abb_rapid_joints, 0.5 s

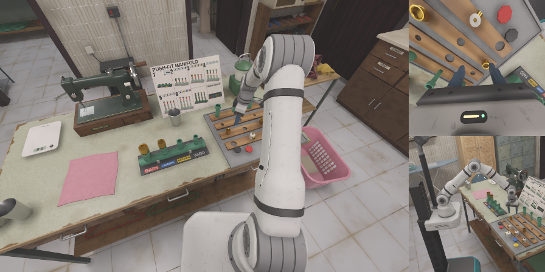R joints 3 45 92 6 42 -75, 650 -19 132, 1 7 -100, -92 39 1, 56. Torso joints 580. Camera -1 151 805, 62 1 -78, 1 -100 0
MoveAbsJ [3.4,45.5,92.4,6.1,41.7,-74.7], vmax, fine, tool0;
g_MoveTo 56.5;
Set_torso [580.0];

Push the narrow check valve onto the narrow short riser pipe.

MoveAbsJ [12.3,54.7,75.8,1.3,49.4,-64.4], vmax, fine, tool0;
